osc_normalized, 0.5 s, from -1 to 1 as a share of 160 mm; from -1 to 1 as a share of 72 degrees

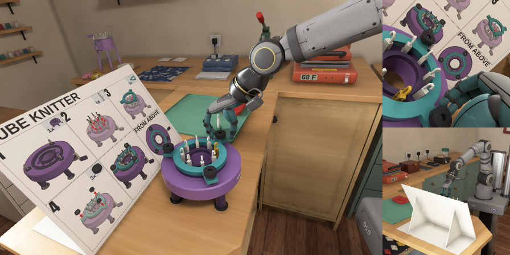R 490 -159 120, -2 0 -100, 96 -28 -2, 36, tips 13 15 104, 18 64 106, 3 63 105. Base. Camera 439 299 425, 23 -82 -52, -97 -20 -11

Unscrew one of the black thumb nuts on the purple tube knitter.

[0.002, -0.002, 0.003, -0.002, -0.004, -0.629, 0.10, 0.000, 0.000, 0.000, 0.000, 0.000, 0.000, 0.000, 0.000, 0.000, 0.000, 0.000, 0.000]
